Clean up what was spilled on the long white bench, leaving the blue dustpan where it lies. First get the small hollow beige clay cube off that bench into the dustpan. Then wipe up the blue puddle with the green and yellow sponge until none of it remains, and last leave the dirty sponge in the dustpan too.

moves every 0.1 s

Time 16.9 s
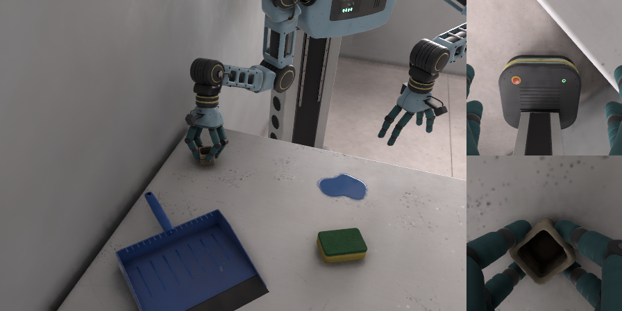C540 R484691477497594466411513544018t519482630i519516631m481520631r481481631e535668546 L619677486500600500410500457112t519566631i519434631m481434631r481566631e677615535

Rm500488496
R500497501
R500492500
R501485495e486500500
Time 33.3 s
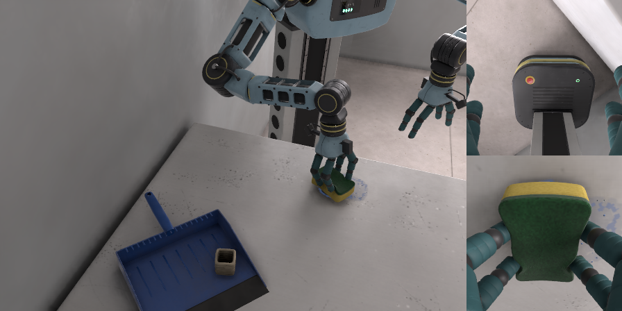C540 R565688450513598483579500561046t519470632i519532632m481531632r481469632e496645503 L635677494500600500410500457112t519566631i519434631m481434631r481566631e690614546

R500506501
R500508501
R500508501
hold
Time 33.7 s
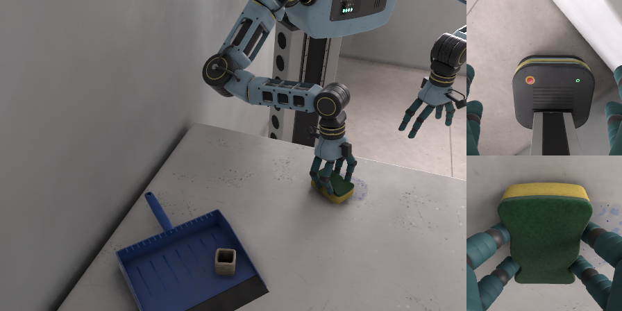C540 R565691450513598483579500561046t519470632i519532632m481531632r481469632e496645504 L635677494500600500410500457112t519566631i519434631m481434631r481566631e690614546

hold
hold
hold
hold
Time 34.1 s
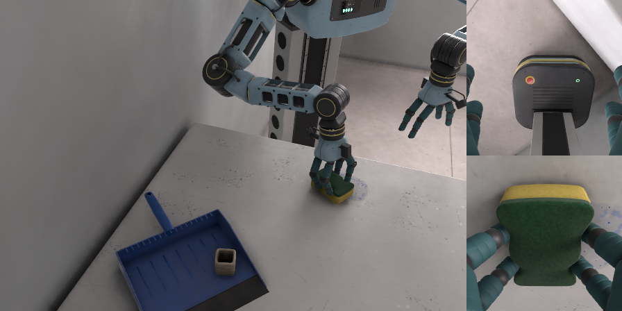C540 R565691450513598483579500561046t519470632i519532632m481531632r481469632e496645504 L635677494500600500410500457112t519566631i519434631m481434631r481566631e690614546

hold
hold
hold
hold
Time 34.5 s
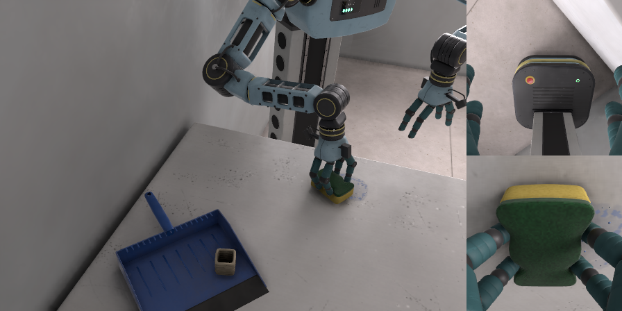C540 R565691450513598483579500561046t519470632i519532632m481531632r481469632e496645504 L635677494500600500410500457112t519566631i519434631m481434631r481566631e690614546

hold
hold
R501501500
R502501495
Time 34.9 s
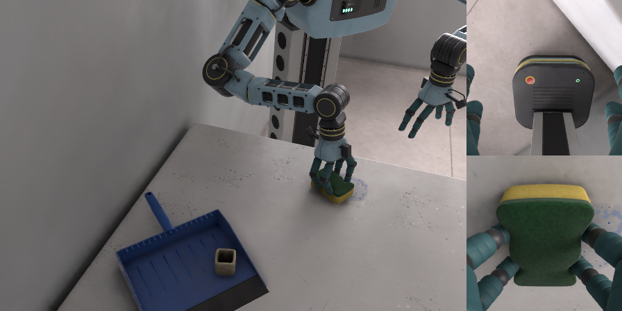C540 R565691450513598483579500561046t519470632i519532632m481531632r481469632e496645504 L635677494500600500410500457112t519566631i519434631m481434631r481566631e690614546

R504501489
R508501484
R514501482 L500500500
R520500485
